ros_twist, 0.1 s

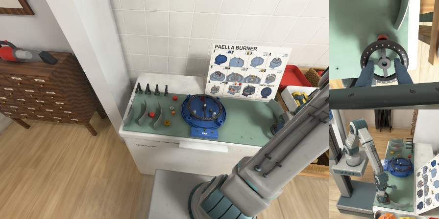R 407 -353 67, 0 0 -100, 0 -100 0, 39. Base. Camera -2 160 660, 62 8 -78, 13 -99 0

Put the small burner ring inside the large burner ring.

twist: {linear: {x: 0.000, y: 0.000, z: 0.000}, angular: {x: 0.00, y: 0.00, z: 0.00}}
gripper: {position: 0.039}
cmd_vel: {linear: {x: 0.000, y: 0.000}, angular: {z: 0.00}}
